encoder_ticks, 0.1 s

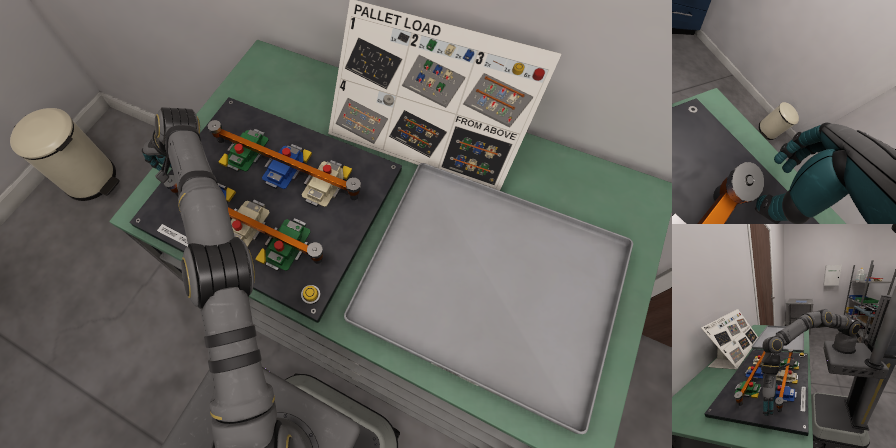R joints -36 63 26 43 5 50 -50, 434 504 79, 0 0 -100, 0 100 0, 36, tips 13 15 105, 20 64 105, 5 64 105. Torso joints 541. Base. Camera 162 -118 869, 36 26 -90, 47 -88 -7
1641,2766,2339,2536,2104,2616,1482,36,13,15,105,20,64,105,5,64,105,541,0,0,2048

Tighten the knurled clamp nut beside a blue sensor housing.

1667,2683,2351,2693,2115,2542,1485,36,13,15,104,20,63,105,5,64,105,541,0,0,2048
